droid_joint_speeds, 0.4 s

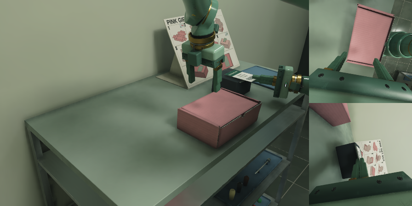R joints 64 55 -121 109 -49 -77 69, 474 -213 902, 93 38 -2, 2 0 100, 0. L joints 116 30 -127 101 -85 60 132, 474 120 979, 0 -21 -98, -100 0 0, 80. Torso joints 354. Base. Camera 42 743 1290, 64 -62 -45, -70 -72 1

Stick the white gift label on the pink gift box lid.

[0.01, 0.05, 0.00, 0.11, 0.01, -0.01, -0.07, 1.00, 0.00, 0.00, 0.00, 0.00, 0.00, 0.00, 0.00, 0.28, 0.000, 0.000, 0.000, 0.000]
